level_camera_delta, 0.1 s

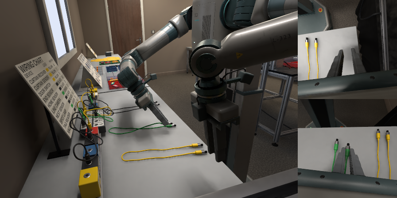R 51 393 720, 57 82 -1, 5 -4 -100, 14. L 164 320 400, 16 99 5, 26 0 -96, 24. Base. Camera 447, -2 36 93, 100 6 0

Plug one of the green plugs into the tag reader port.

R474448482492491521487 L500500500500500500500 B500500500
